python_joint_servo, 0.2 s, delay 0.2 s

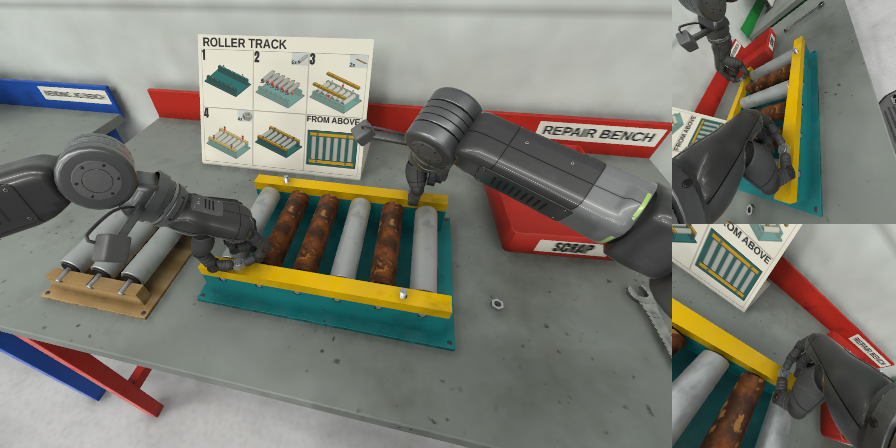R joints 94 16 -78 80 50 -84 65, 634 -21 70, 0 0 -100, 100 -4 0, 5, tips 18 32 106, 18 60 108, 6 44 66, -10 40 59, -21 39 53. L joints 112 75 -100 121 106 -55 -21, 421 237 69, 0 0 -100, -47 88 0, 5, tips 18 -33 106, 18 -61 108, 7 -44 67, -10 -41 60, -21 -40 54. Torso joints 181. Base. Camera 162 20 457, 69 16 -71, 20 -98 -3
right.servo_j([1.643, 0.271, -1.359, 1.402, 0.864, -1.463, 1.133])
right.gripper.move(0.005)
right.move_thumb(0.018, 0.032, 0.106)
right.move_index(0.018, 0.060, 0.108)
right.move_middle(0.006, 0.044, 0.066)
right.move_ring(-0.010, 0.040, 0.059)
right.move_little(-0.021, 0.039, 0.053)
left.servo_j([1.954, 1.315, -1.742, 2.112, 1.846, -0.966, -0.358])
left.gripper.move(0.005)
left.move_thumb(0.018, -0.033, 0.106)
left.move_index(0.018, -0.061, 0.108)
left.move_middle(0.007, -0.044, 0.067)
left.move_ring(-0.010, -0.041, 0.060)
left.move_little(-0.021, -0.040, 0.054)
torso.move(0.181)
base.move(0.000, 0.000, 0.000)

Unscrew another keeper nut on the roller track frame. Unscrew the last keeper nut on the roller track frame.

right.servo_j([1.626, 0.368, -1.317, 1.391, 1.100, -1.192, 0.551])
right.gripper.move(0.000)
right.move_thumb(0.018, 0.038, 0.103)
right.move_index(0.019, 0.053, 0.105)
right.move_middle(0.006, 0.044, 0.063)
right.move_ring(-0.010, 0.041, 0.058)
right.move_little(-0.021, 0.040, 0.051)
left.servo_j([2.059, 1.356, -1.832, 2.308, 1.380, -0.971, 0.456])
left.gripper.move(0.000)
left.move_thumb(0.018, -0.038, 0.104)
left.move_index(0.019, -0.054, 0.105)
left.move_middle(0.007, -0.044, 0.064)
left.move_ring(-0.010, -0.041, 0.057)
left.move_little(-0.021, -0.041, 0.052)
torso.move(0.179)
